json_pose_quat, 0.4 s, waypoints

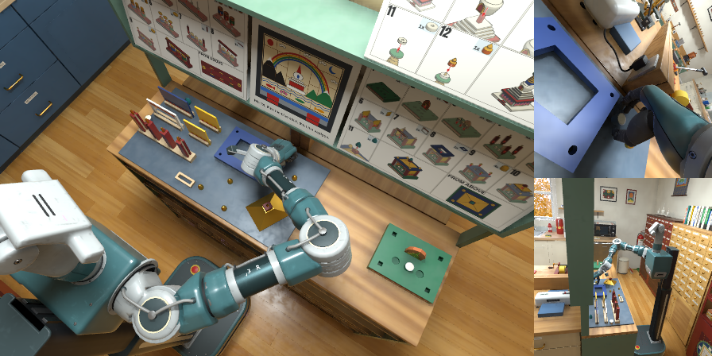R 575 -100 33, 3 -20 -98, 99 16 0, 38, tips 15 21 125, 24 74 126, 7 73 125, -10 40 66, -22 39 59. Base. Camera 184 -367 1027, 30 26 -92, 57 -82 -5
{"arm": {"position": [0.575, -0.100, 0.033], "rotation": [0.077, 0.645, 0.758, -0.064], "gripper": 0.038, "thumb": [0.015, 0.021, 0.125], "index": [0.024, 0.074, 0.126], "middle": [0.007, 0.073, 0.125], "ring": [-0.010, 0.040, 0.066], "little": [-0.022, 0.039, 0.059]}, "base": [0.000, 0.000, 0.000]}

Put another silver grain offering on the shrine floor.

{"arm": {"position": [0.575, -0.101, 0.032], "gripper": 0.026, "thumb": [0.015, 0.027, 0.125], "index": [0.024, 0.069, 0.125], "middle": [0.007, 0.068, 0.125]}}
